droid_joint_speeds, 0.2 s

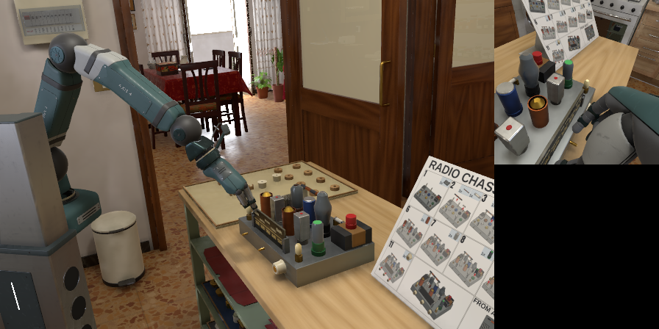R joints 95 21 109 15 54, 49 -585 966, 47 -22 -85, -71 -67 -22, 26, tips 15 18 124, 15 75 125, 7 43 74. Torso joints 575. Base. Camera -973 -884 1422, 91 26 -32, 25 -97 -8

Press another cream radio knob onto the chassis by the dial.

[-0.35, -0.27, 0.41, -0.43, 0.18, 0.72, 0.000, 0.000, 0.000, 0.000, 0.000, 0.000, 0.000, 0.000, 0.000, 0.000, 0.000, 0.000, 0.00]
